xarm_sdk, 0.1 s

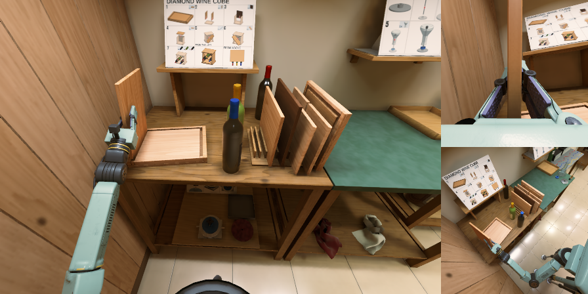R 858 267 212, 92 -8 38, -2 -99 -15, 12. Base. Camera 241 -10 509, 78 -9 -63, -11 -99 0
arm.set_servo_cartesian([857.6, 266.7, 212.4, -21.7, -65.9, -161.1])
arm.set_gripper_position(82)
base.move(0.0, 0.0, 0.0)

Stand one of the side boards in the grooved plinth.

arm.set_servo_cartesian([857.8, 264.4, 212.0, -21.2, -66.5, -161.8])
arm.set_gripper_position(0)
